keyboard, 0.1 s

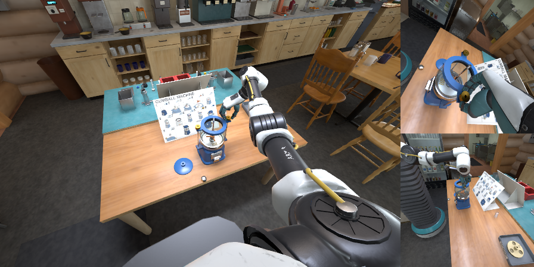R 151 550 609, 0 100 0, -100 0 -3, 22, tips 15 28 124, 24 65 126, 6 65 126, -10 40 66, -21 38 60. Base. Head -25 48. Camera 839, 0 75 67, 100 0 0

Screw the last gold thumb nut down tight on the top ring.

> e4 x4 thumb 0 3 0 middle 0 -1 0
